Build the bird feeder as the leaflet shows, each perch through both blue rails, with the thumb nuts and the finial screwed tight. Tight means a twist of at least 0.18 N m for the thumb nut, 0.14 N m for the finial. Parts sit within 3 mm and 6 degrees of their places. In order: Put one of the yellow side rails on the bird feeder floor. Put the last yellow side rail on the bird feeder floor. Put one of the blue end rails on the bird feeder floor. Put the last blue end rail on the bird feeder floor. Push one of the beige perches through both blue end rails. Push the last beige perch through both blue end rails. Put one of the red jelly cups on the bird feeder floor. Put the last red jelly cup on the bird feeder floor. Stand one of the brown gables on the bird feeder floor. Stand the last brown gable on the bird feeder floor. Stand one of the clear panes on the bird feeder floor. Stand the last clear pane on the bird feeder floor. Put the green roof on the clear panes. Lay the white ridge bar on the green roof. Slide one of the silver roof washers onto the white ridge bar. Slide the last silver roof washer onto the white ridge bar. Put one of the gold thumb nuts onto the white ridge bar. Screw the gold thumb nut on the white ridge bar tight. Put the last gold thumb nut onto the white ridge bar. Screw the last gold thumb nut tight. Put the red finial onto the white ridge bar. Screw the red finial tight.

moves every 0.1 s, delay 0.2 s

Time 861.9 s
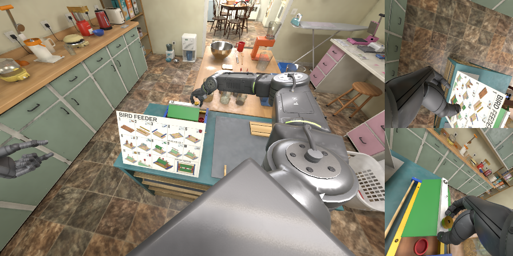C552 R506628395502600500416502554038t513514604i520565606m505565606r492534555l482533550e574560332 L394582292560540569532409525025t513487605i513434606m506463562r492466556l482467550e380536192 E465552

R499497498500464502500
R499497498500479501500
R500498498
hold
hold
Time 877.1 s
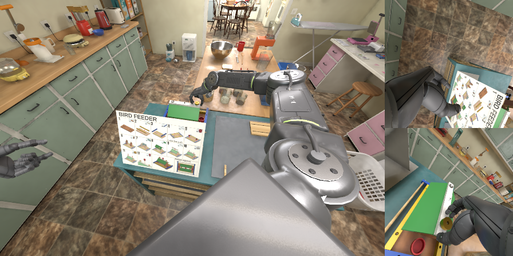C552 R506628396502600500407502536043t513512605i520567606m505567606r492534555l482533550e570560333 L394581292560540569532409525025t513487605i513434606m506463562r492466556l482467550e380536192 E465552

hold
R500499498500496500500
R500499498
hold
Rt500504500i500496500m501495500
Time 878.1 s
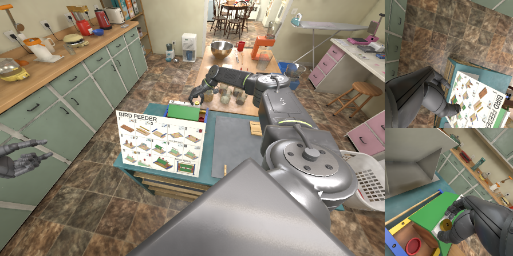C552 R506627395500600500400500500034t513516605i520562606m505562606r492534555l482533550e563563335 L394581292560540569532409525025t513487605i513434606m506463562r492466556l482467550e380536192 E465552

Rt499505500i500494500m500494500
Rt499505500i500494500m500494500
Rt499500500i500494500m500498499
Ri500494500
R501499499500502500500i500494500
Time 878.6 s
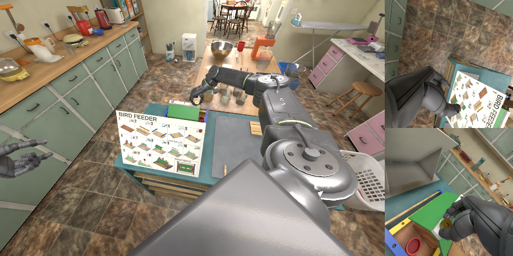C552 R506627395500600500400500500021t513521605i520554606m505555607r492534555l482533550e563563335 L394581292560540569532409525025t513487605i513434606m506463562r492466556l482467550e380536192 E465552

R501500499500508500500t500505499i500498499m500497499e504495499
R501500500500516500500t501512497i499497498m500495498r500500499l500500499
R501500500500526500500t501516496i499496498m500493498r500500497l500500498
R501500500501534500500t502514497
R501500500501538500500i499494498l501500498
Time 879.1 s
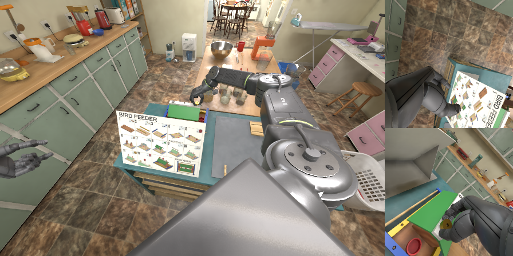C552 R506628395500600500400500509019t512520605i520549606m506554605r492534555l482533550e565563335 L394582292560540569532409525025t513487605i513434606m506463562r492466556l482467550e380536192 E465552

R500500500500539500500t502514497i498493498m499492497r500500498l501501498
R500501500500540501500t501516496i498492497m499491497r500500498e505482500
R500501500500540501500t501517495r500500498l500500498
R500501499500540501500r500500498l500500498
R500501499500540500500r500500498
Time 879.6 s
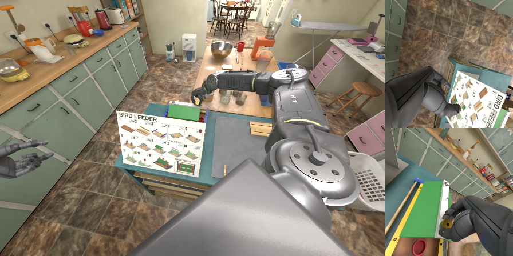C552 R506628396501600500420501560017t513521605i520549605m506553605r492534551l483533546e572557333 L394582292560540569532409525025t513487605i513434606m506463562r492466556l482467550e380536192 E465552

R500500500501540500500r500500498l500501498
R500500500501540500500
R500500500501540500500
R501501500500541500500m499491496r499501499l500501499
R501500500500541499500e472503510
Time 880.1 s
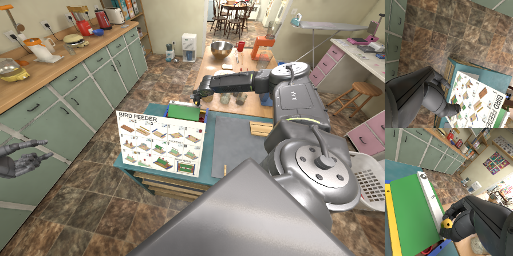C552 R506628396500600500469500595017t512522604i520549605m505554606r492534549l482534544e571554334 L394582292560540569532409525025t513487605i513434606m506463562r492466556l482467550e380536192 E465552

R501501499500539499500
R501501499500532499500
R501501498500524499500t503516496r500501499
R501501498500514499500
hold
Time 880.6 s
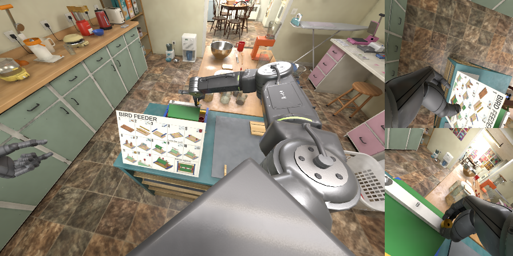C552 R506627397500600500526500597016t512522604i520549605m505554606r491535548l482535543e562555337 L394581292560540569532409525025t513487605i513434606m506463562r492466556l482467550e380536192 E465552

R501501498499502500500
hold
hold
Rt501514496i498493498r500501500
Rt500506499i499497499m500496499
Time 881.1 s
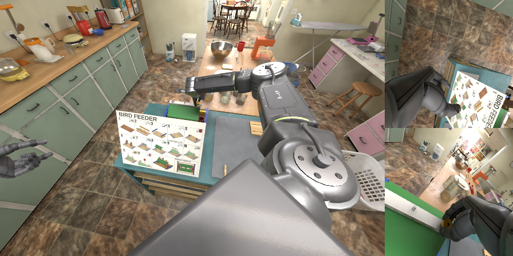C552 R506627397500600501537499593016t513523605i520549605m505554606r491535547l482535543e559556338 L394581292560540569532409525025t513487605i513434606m506463562r492466556l482467550e380536192 E465552

Rt500499500i501500500m500501500r500499500
Ri500501500r500499500
Rt500498500i500501500m500502500
Rt500498500i499502500m500502500
R501500498t500496500i500504500m500504500
Rt500492500i500514499m500508499r500500503l500500502
Rt500491500i500516499m500509500r500499503l500499503
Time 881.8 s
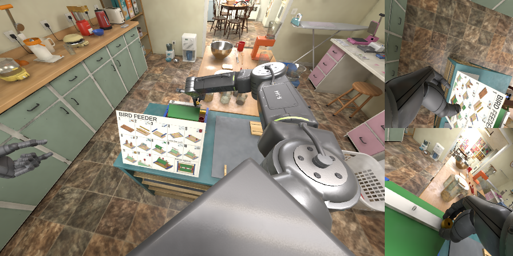C552 R506628396500600500537500593022t513520605i520552606m505557606r492535547l482535543e559556338 L394581292560540569532409525025t513487605i513434606m506463562r492466556l482467550e380536192 E465552

Rt500494500i500511500r500499506l500498505
Rt500498500m501503500l500499503
Rl500500503
Rr500500502l500500501
R500499499500493500500r500500502l500499502
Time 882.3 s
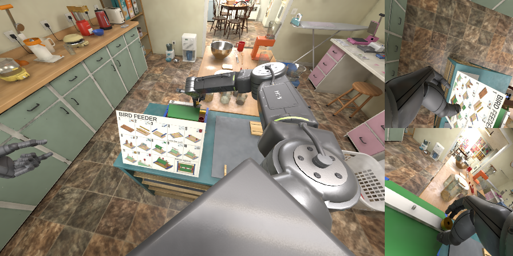C552 R506628396500600500538500593042t513512605i520567606m505566605r492534553l482533548e559556338 L394581292560540569532409525025t513487605i513434606m506463562r492466556l482467550e380536192 E465552

R500499499500482500500
R500499499500467500500e521495494
R501499498500453500500
R501498497500444500500
R502499497500440501500
R502498497500442501500
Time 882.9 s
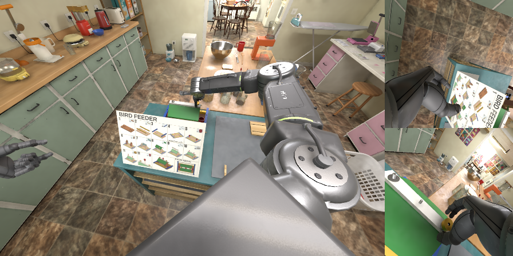C552 R506628396501600499504500600042t513512605i520567606m506566605r492534555l482532550e565555336 L394581292560540569532409525025t513487605i513434606m506463562r492466556l482467550e380536192 E465552

R502498499500447501500
R501497499501451501500
R500498500501453502500
R500497499500452502500
R500498499500455502500
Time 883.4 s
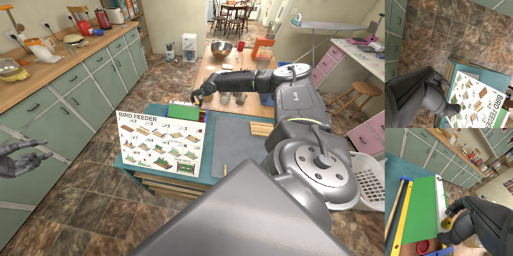C552 R506628395502600499428502569042t513512605i520567606m506566605r492534555l482532550e573555333 L394581292560540569532409525025t513487605i513434606m506463562r492466556l482467550e380536192 E465552

R500498498500461502500
R499498498500472502500
R500498498500485501500
R500499498
hold
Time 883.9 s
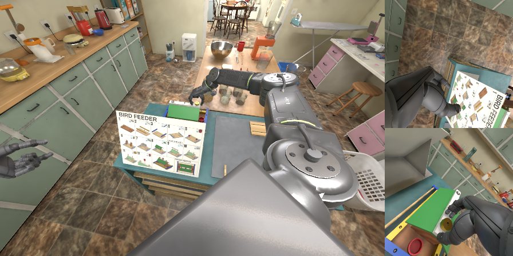C552 R506628395500600500401500514042t513512605i520567606m506566605r492534555l482532550e567562334 L394581292560540569532409525025t513487605i513434606m506463562r492466556l482467550e380536192 E465552

hold
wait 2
Rt500504500i500496500m500496500
Rt500505500i500495500m500495500
Rt500505500i500495500m500495500
Rt500505500i500494500m500495500
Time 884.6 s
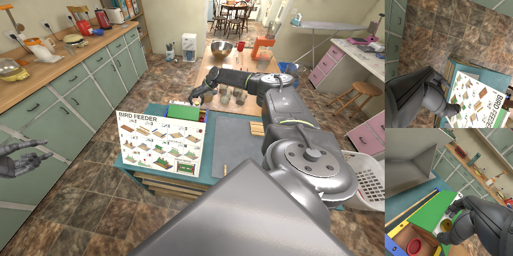C552 R506628395500600500400500509041t513513605i520566606m506566605r492534555l482532550e566562335 L394581292560540569532409525025t513487605i513434606m506463562r492466556l482467550e380536192 E465552

Rt500505500i500494500m500495500
Ri500494500m500495500
Rt500505500i500494500m500495500
Rt500505500i500494500m500495500
Rt500505500i500494500m500495500
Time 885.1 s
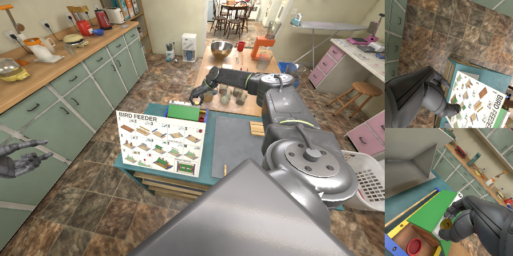C552 R506628395500600500400500509025t513520605i520557606m506557605r492534555l482532550e566562335 L394581292560540569532409525025t513487605i513434606m506463562r492466556l482467550e380536192 E465552

Rt500500499i500494500m500500499
R501499499500502500500t500503499i500497499m500498499
R501499499500508500500t500510498i499497499m500496499
R501499499500518500500t501516496i499496498m499493498r500500498l501501498
R500500499500529500500t501514497
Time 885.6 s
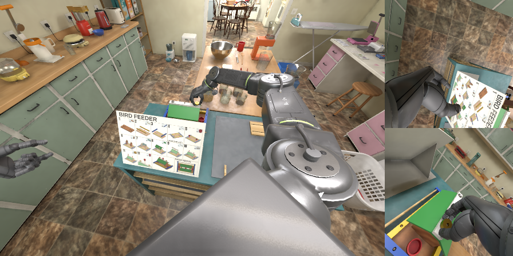C552 R506628395500600500400500510019t513521605i521550606m506555605r492534555l482532550e566562335 L394581292560540569532409525025t513487605i513434606m506463562r492466556l482467550e380536192 E465552

R500500500501539500500i499495498r500500497
R500500500501544500500t502513496i498494498m500492497l500500498
R500500500500545500500t502515496i498493498r500500498e506480499
R500500499500546501500t502517495m500491497r500500498l500500498
R500500500500546501500r500500498l500501498
